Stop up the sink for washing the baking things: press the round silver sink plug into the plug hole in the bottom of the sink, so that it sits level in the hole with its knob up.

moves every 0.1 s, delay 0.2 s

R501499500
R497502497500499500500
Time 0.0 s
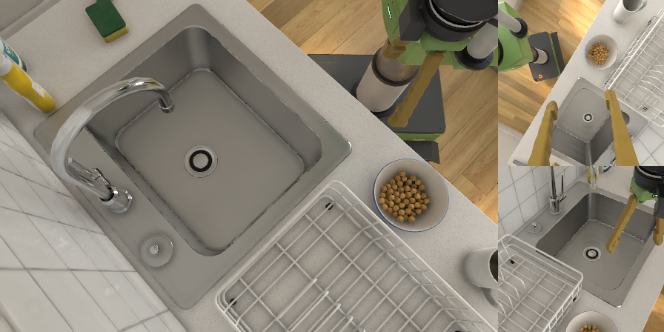C574 R554635317500600500498500400096e628538437

R490506493500498501495
R478511488499496502500
R467515482499494503493
R459519478499491505500
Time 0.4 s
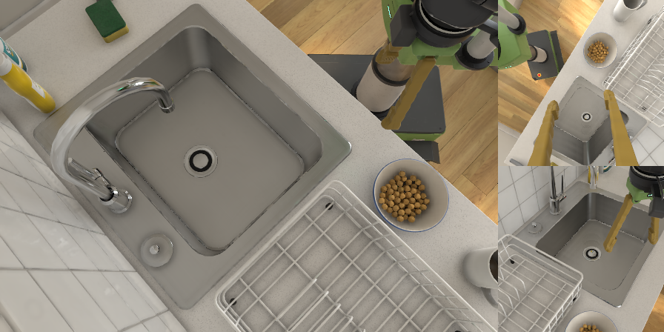C574 R549638315499600499501499400091e625538432

R456522475498489506491
R456522475497487506500
R455521476497486507491
R454522475498485507500
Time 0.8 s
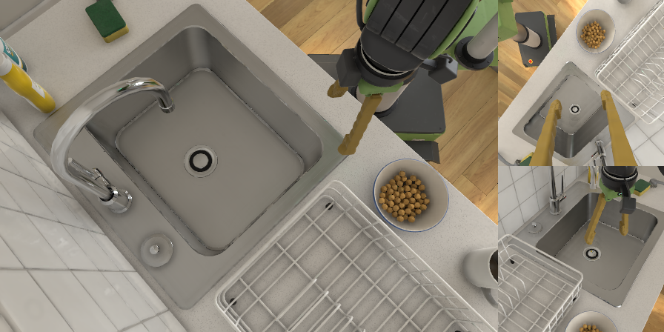C574 R531647305493600496516497401078e616539418

R455521475497485508493
R454522475497485508500
R455521476497484508495
R455521475497485508500
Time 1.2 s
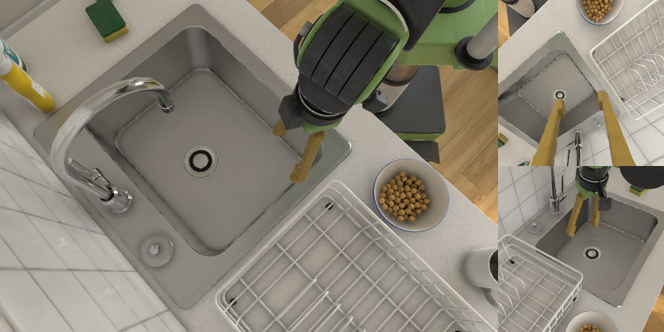C574 R511657295485598490538496407067e605542405

R455521474497485507500
R455521475497486507500
R455521475497487506500
R456521475498489506500
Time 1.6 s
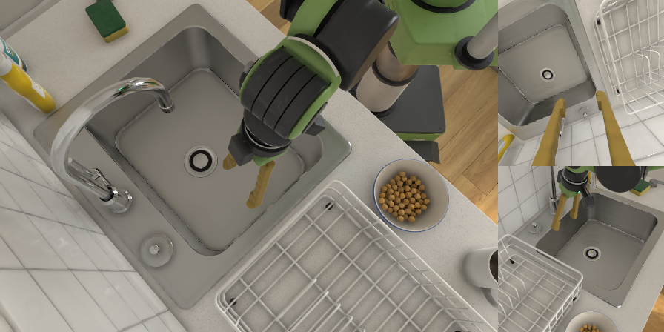C574 R492666284479596483557498418062e593548394

R455521475498490505500
R456522475498493504500
R456523476
R461524478499499502500
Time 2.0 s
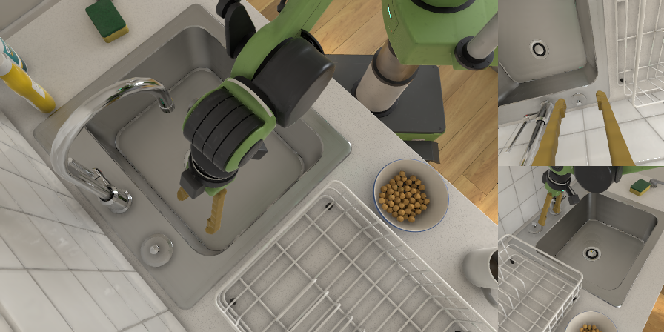C574 R472676274476594477568499427062e580557383

R467526480
R477523486
R485519490
R493513494
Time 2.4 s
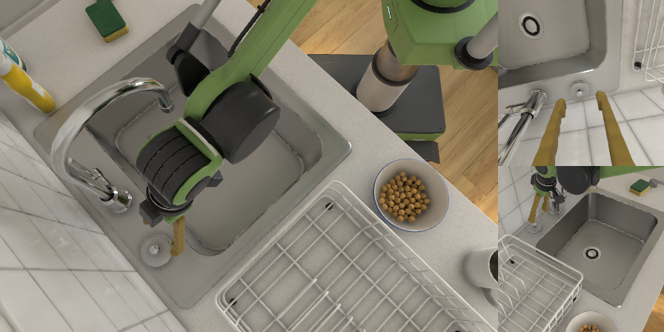C574 R458687266475594476569500428062e568568373

R497508497500500500500
R500504498
hold
hold
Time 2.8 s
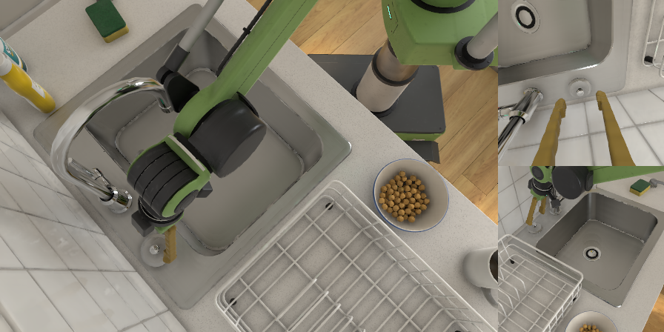C574 R455691264475594476569500428062e565571370

hold
hold
hold
hold
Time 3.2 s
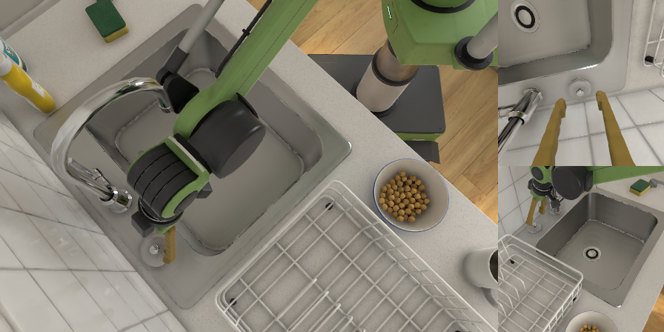C574 R455691264475594476569500428062e565571370

R502498500
hold
R502498499
hold
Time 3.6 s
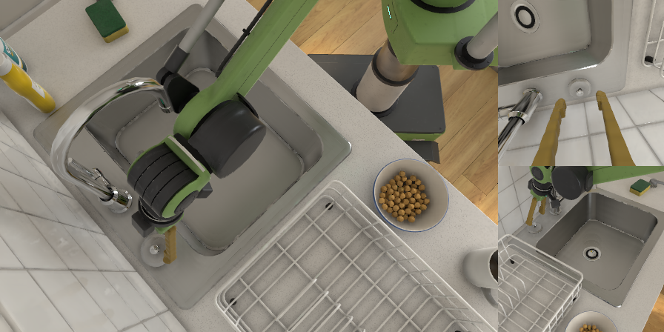C574 R456691264475594476569500428062e565571370

hold
R501500500
R499506499
R497514497500500500489
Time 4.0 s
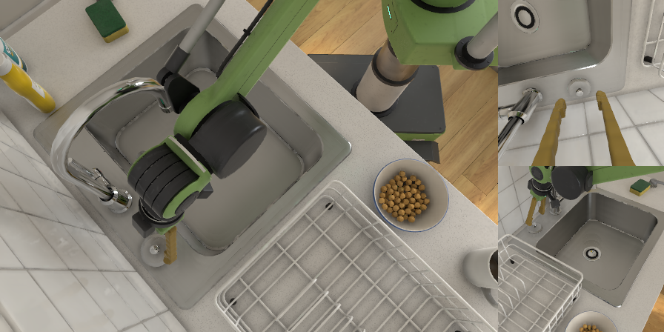C574 R456691264475594476569500428062e565571370

R495520496
R495522496500500500482
R496519496
R497515496500500501486
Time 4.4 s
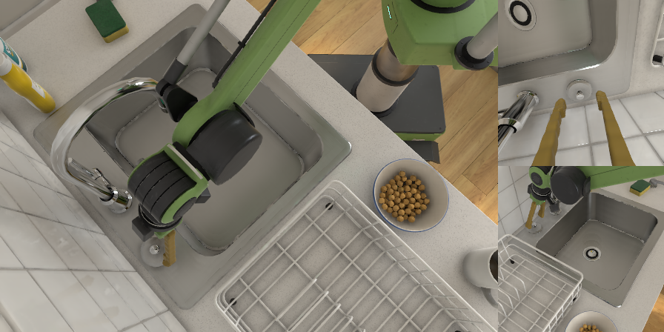C574 R454699262475594476569500428057e562575367

R498510498
R499506499500500500500
hold
hold
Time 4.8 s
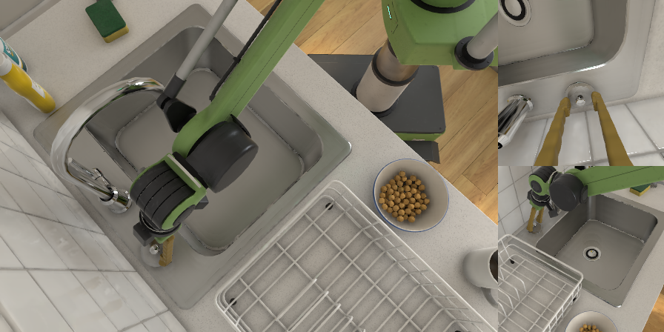C574 R452704261475594476569500428043e560578365

hold
hold
hold
R501499499500500500460
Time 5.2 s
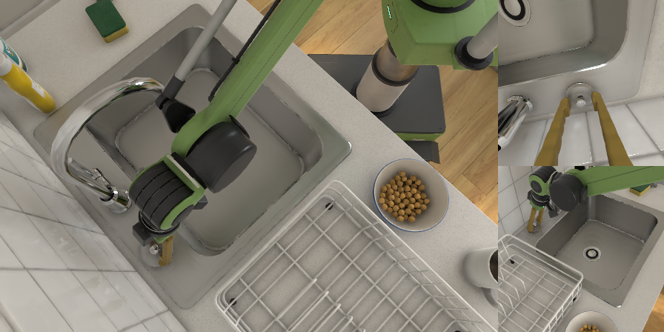C574 R452704261475594476569500428043e560578365

R501499499500500500460
R501499500500500500460
hold
R501499500500500500463
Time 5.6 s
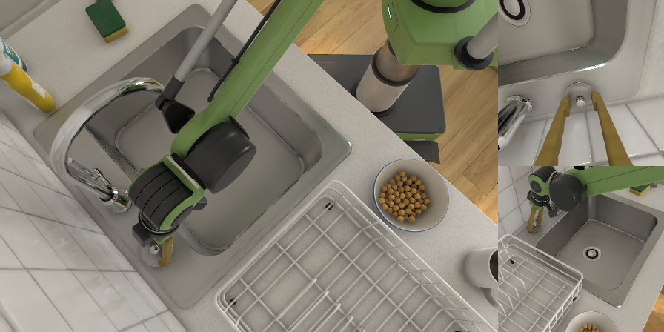C574 R452704261475594476569500428037e560578365

hold
hold
hold
hold
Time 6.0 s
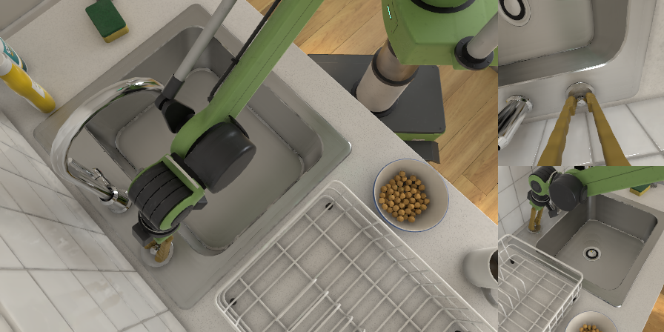C574 R452704261475594476569500428019e560578365

hold
R502495501
R503489502
R508483507
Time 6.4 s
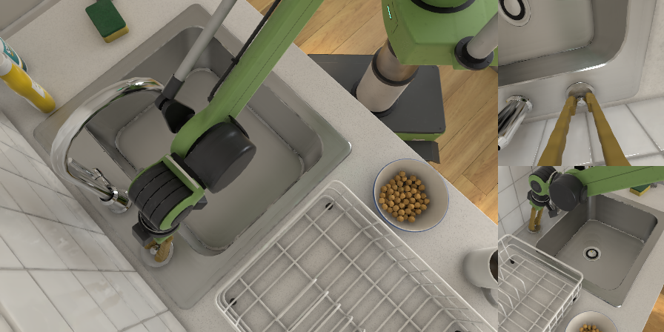C574 R452704261475594476569500428019e560578365

R515479514
R523485524
R530497533
R532508539
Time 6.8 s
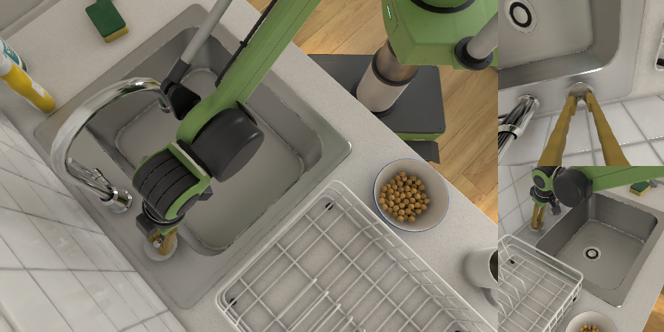C574 R458697267475594476569500428019e565571371

R532513542
R528518544
R522523545
R514527545
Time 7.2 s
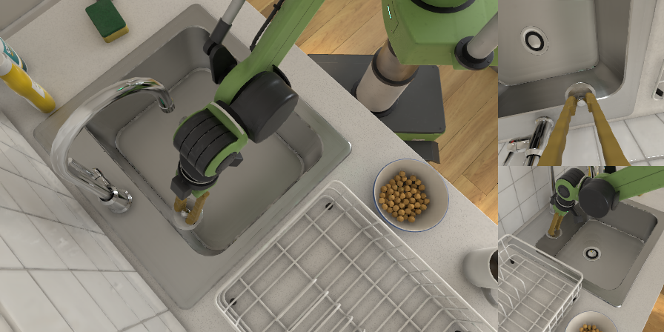C574 R470703284475593475569500428019e572562379

R507531543
R499534541
R492537539
R489538536
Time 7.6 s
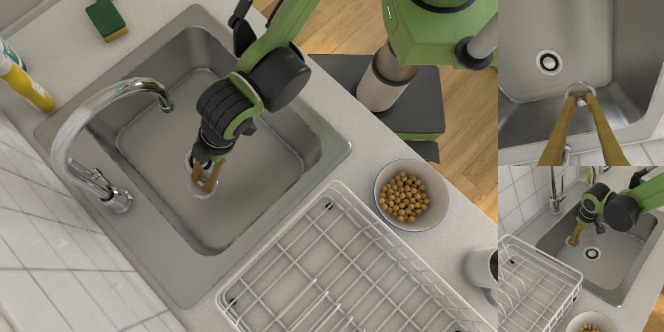C574 R473716303475594475569499428019e569561383

R488539534
R489539529
R491537523
R495532515
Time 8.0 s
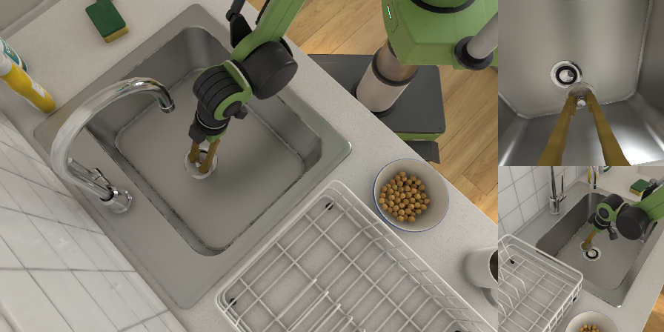C574 R468732317475594475569499428019e558569383

R497524509
R499516504
R500509501
R501504500
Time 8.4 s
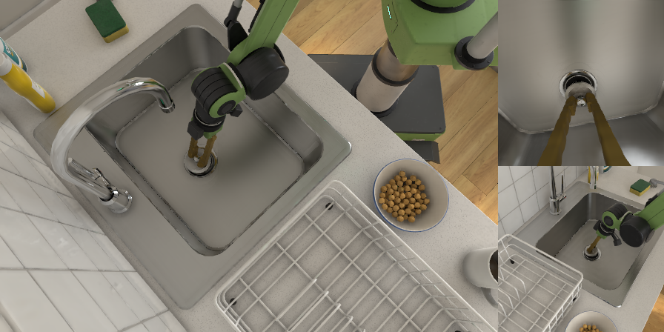C574 R466744321475594476569500428019e550575381

hold
hold
hold
R501499500
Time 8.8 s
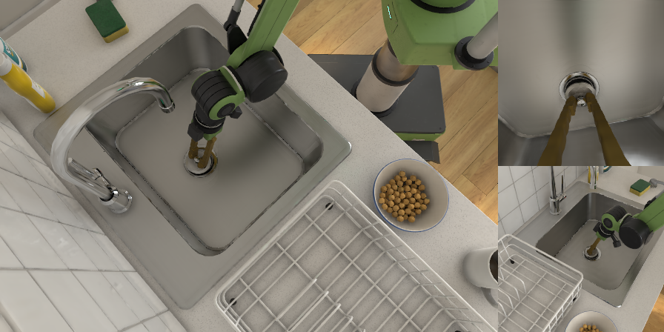C574 R466745321475594476569500428019e549576380

hold
hold
R502500501
R503501502
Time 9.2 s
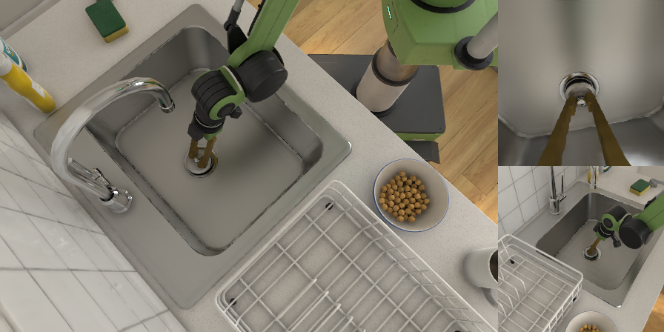C574 R466745321475594476569500428019e549576380

R503502502
R503502502
R503503502
R502502501
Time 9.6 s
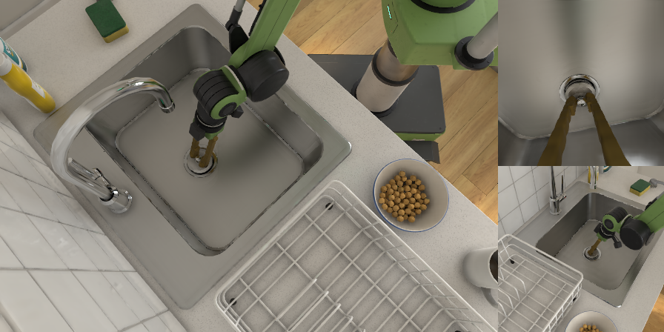C574 R467746322475594476569500428019e549577380

R501502500
R501502500
R501503500
R501499500
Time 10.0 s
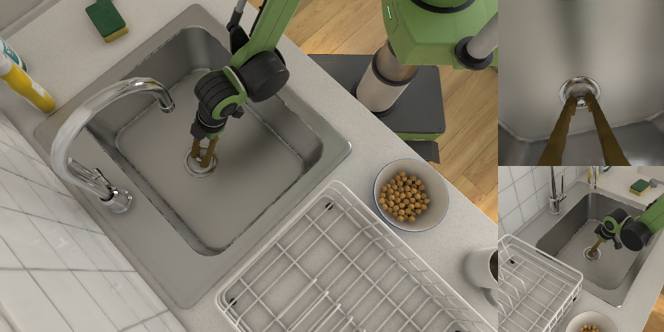C574 R467747323475594476569500428019e548578380

hold
hold
hold
hold
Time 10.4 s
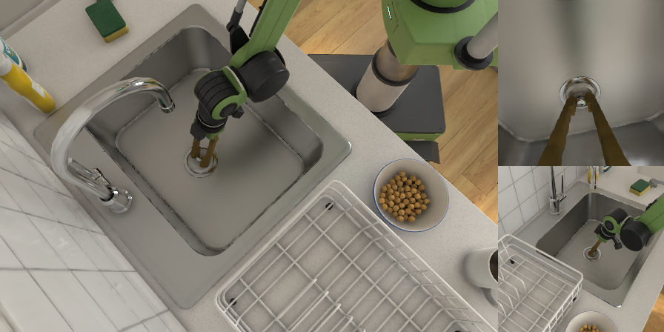C574 R467747323475594476569500428019e548578380

hold
R501501500
R501502500
R501503500
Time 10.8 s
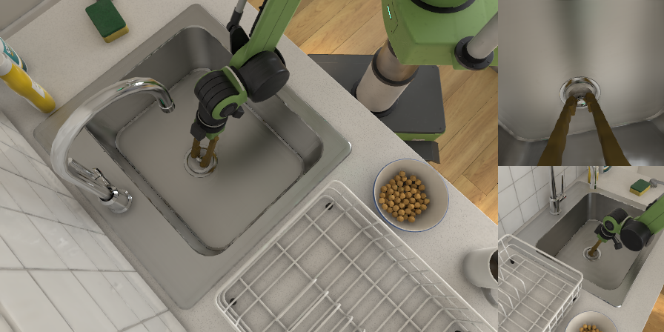C574 R467747323475594476569500428019e548578380

hold
hold
R501501500
R501499500501500500521
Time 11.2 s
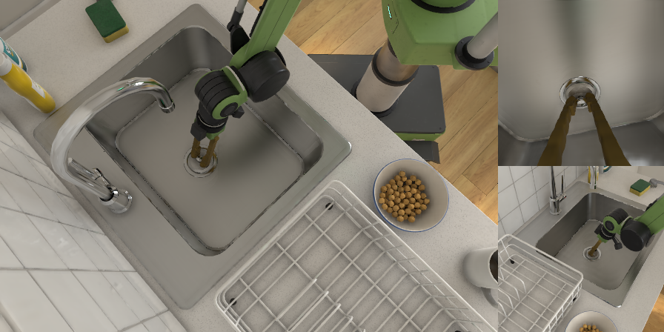C574 R467747323475594476569500428019e548578380

hold
hold
hold
hold
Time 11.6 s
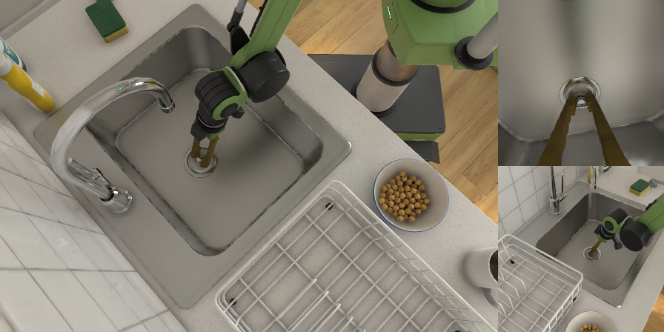C574 R467747323475594477569500428024e549577380

hold
R501497500
R503491502
R505483504500500500511
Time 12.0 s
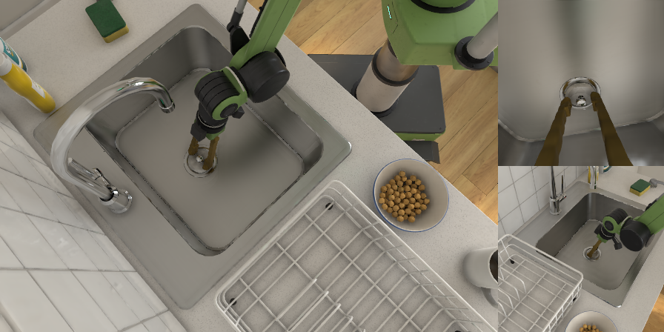C574 R467747323475594477569500428040e549577380

R508472507
R510462509500500500531
R513455511
R513452511499500501535
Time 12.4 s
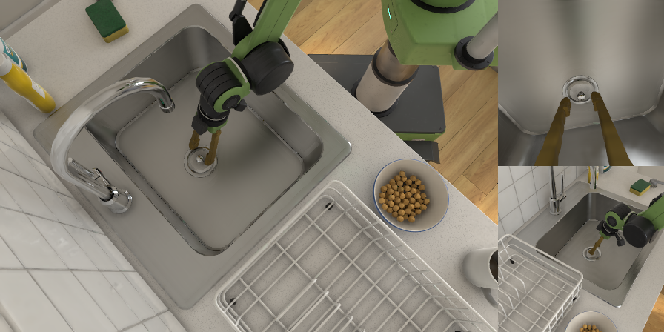C574 R470737325476594477569500428050e556569385

R513452511
R513453511500500500519
R511459509
R509466508
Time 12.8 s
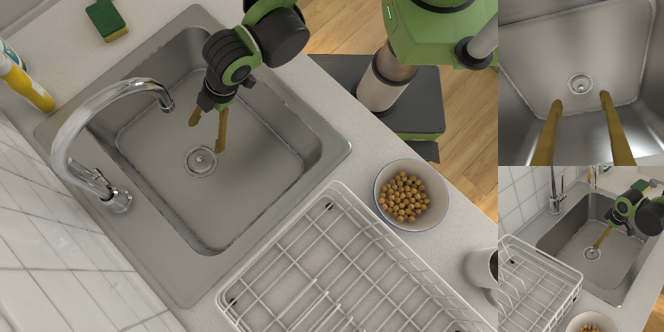C574 R475717330476594477569500428086e570556395

R507474506
R505481504
R503490501
hold
